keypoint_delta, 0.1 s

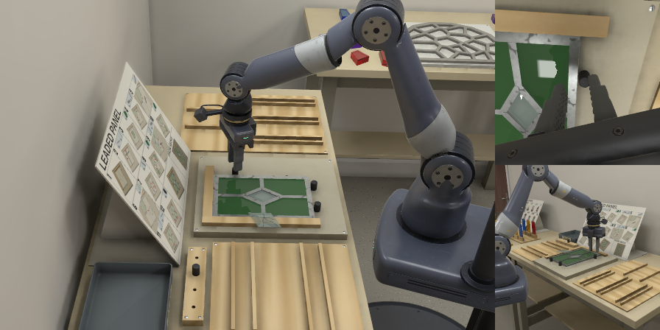R 6 917 1250, 0 100 0, -36 0 93, 28. Base. Camera 966, 2 60 80, 100 -4 0

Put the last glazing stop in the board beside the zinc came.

R493490460499500500499500500 B500500500
